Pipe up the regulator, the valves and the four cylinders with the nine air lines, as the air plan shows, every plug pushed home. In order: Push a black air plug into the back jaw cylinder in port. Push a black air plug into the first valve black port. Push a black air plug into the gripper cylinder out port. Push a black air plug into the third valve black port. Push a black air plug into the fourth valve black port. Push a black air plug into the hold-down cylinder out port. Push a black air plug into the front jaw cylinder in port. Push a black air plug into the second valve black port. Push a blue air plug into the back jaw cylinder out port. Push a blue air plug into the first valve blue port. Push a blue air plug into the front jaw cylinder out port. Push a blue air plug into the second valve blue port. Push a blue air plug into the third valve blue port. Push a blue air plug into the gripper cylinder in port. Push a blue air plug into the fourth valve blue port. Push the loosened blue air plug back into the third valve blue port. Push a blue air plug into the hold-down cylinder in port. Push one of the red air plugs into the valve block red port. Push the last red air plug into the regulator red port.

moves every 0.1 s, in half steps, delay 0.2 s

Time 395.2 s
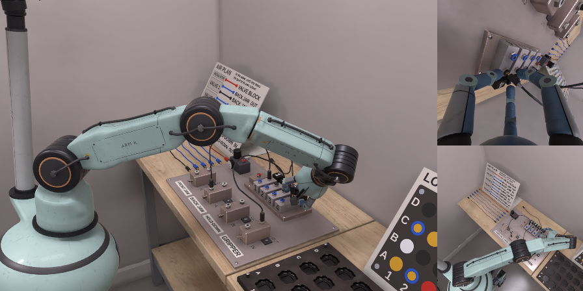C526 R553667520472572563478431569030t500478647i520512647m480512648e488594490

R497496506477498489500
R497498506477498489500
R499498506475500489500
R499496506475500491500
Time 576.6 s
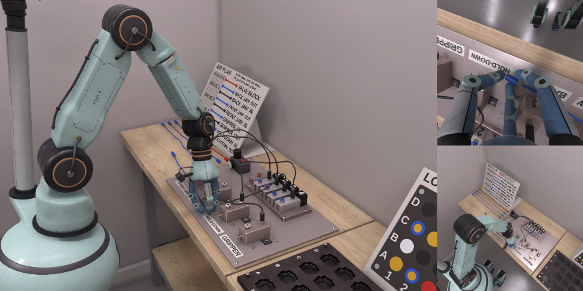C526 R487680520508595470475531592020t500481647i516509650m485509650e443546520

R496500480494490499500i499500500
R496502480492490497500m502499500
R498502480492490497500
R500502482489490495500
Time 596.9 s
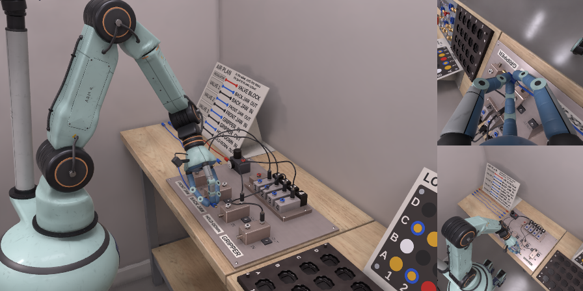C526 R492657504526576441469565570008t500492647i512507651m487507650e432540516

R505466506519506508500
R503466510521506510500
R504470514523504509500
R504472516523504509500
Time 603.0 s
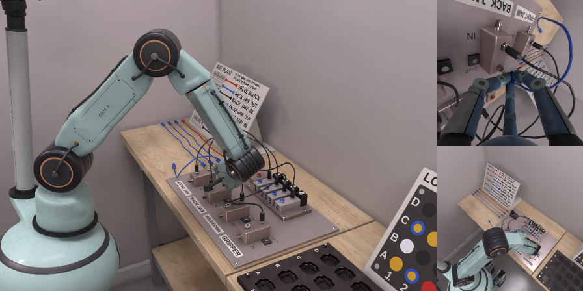C526 R503664541482559578497420560008t500492647i512507651m487507650e463557500

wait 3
R498502500
hold
R498504500
hold
R500504500
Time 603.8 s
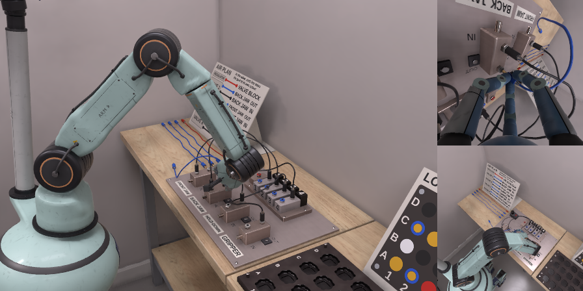C526 R502665541482559578497420560008t500492647i512507651m487507650e463557500

R500504500
R500504500
R500504498
R500506500
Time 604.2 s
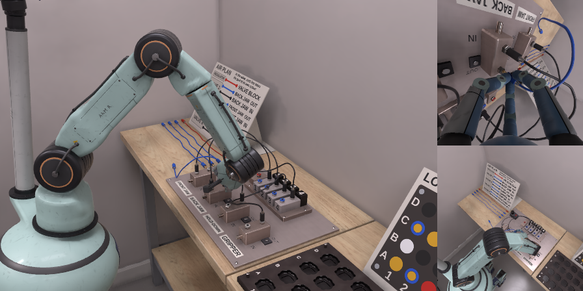C526 R502665541482559578497420560008t500492647i512506651m487507650e464557500

R500506500
hold
hold
hold
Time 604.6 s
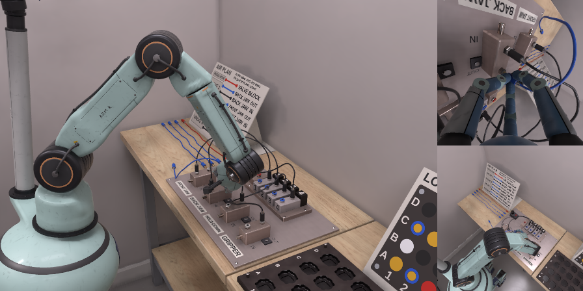C526 R502666540482559578497420560008t500492647i512507651m487508650e464558499

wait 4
R500502500
R500504500
R500506500
hold
hold
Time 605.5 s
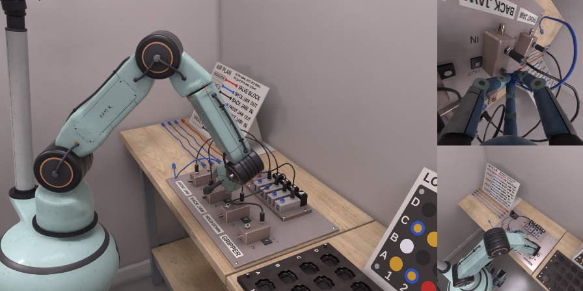C526 R502667540482559578497420560008t500493647i512507651m487508650e465558499

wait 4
Rt500490500
hold
Rt500490500
hold
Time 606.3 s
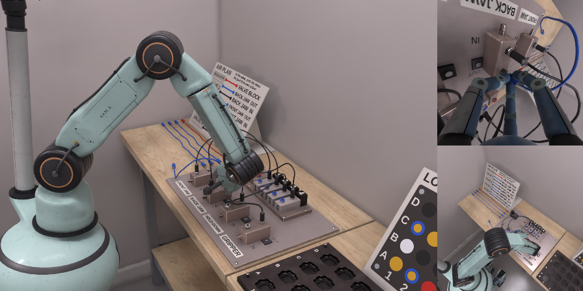C526 R502667540482559578497420560013t500486647i512507651m487508650e465558499

hold
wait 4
Rt500498500i507504495m494502495
Ri508505494m493503495
Ri509505493m493503494
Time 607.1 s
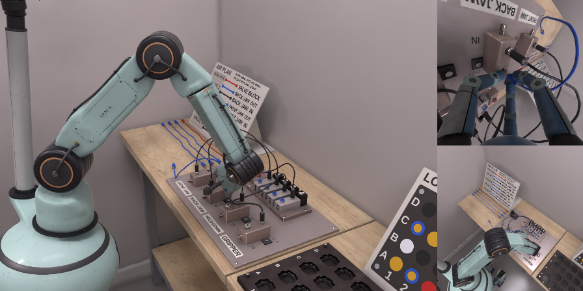C526 R502667540482559578497420560016t500481647i512507651m487508650e465558499

Ri505503499m496502499
Ri501500502m499500501
hold
R500498502494502499500i498499502m501499501
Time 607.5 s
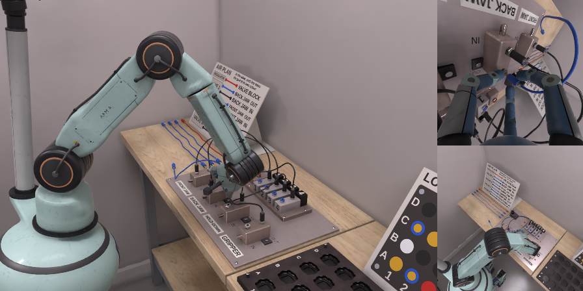C526 R502667540482559578497420560027t500479647i520511645m481511645e465558499

R500498502488502499500
R498496504482504498500
R498496504477504497500
R498496504475504497500
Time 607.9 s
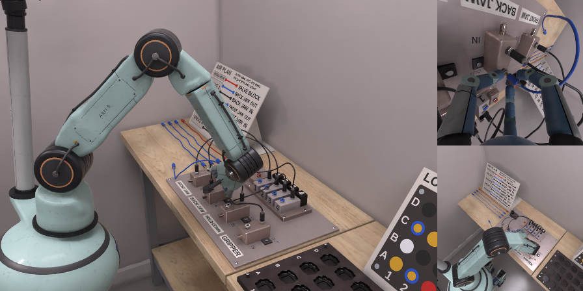C526 R502667541483564575497424565025t500479647i518510647m482510646e462555501

R499498506475506497500
R501498506475506497500
R499496506475504497500
R499496506473504497500
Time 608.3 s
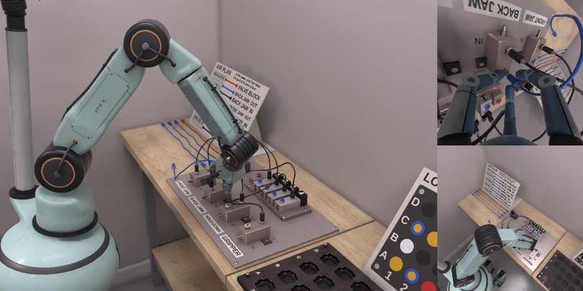C526 R502667541487577563498436577025t500479647i518510647m482510646e455550505

R499498506473506497500
R499496506475506497500
R499496506475504497500
R499496506475504497500
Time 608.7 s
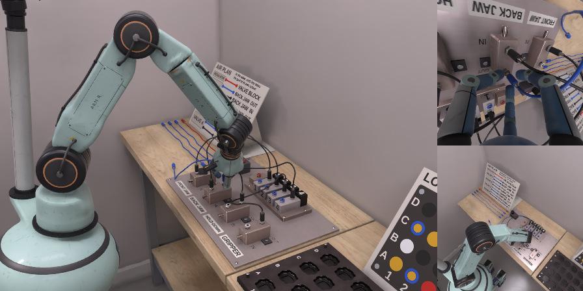C526 R502666542491587548500452588025t500479647i518510647m482510646e449546508

R499498506475506497500
R501498506473506497500
R501498506476504499500
R499498506476504499500
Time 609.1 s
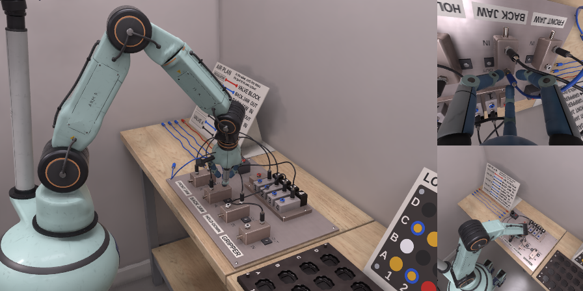C526 R502666543495595531503469595025t500479647i518510647m482510646e444545512

R499498506475506497500
R501496508475506497500
R501496506475504497500
R498498504479504496500
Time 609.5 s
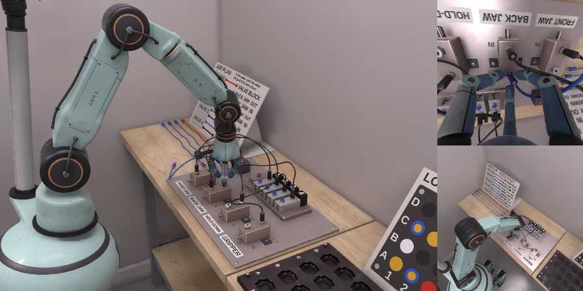C526 R502665544498599514506486599025t500479647i518510647m482510646e443544515

R498500504486504498500
R500500502
R502500500498500500500
hold
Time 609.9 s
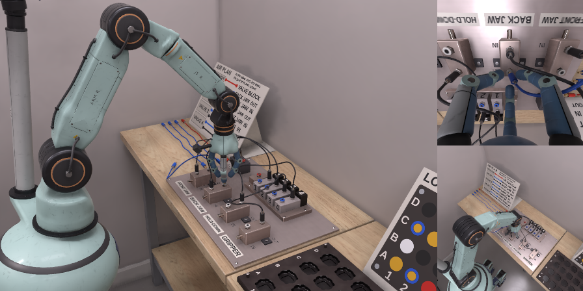C526 R502665544500600501508499600025t500479647i518510647m482510646e442545518

hold
hold
hold
hold
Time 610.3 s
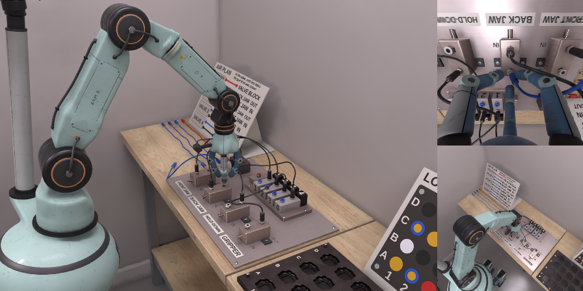C526 R502665544500600500508500600025t500479647i518510647m482510646e442545518

hold
R498502502
R499502506
R499502506
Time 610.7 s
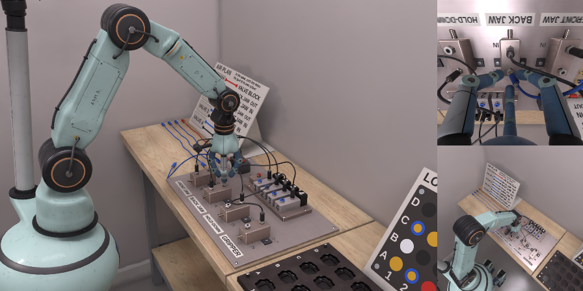C526 R502665544500600500508500600025t500479647i518510647m482510646e442545518

R499502506
R497500506
R497500506
hold
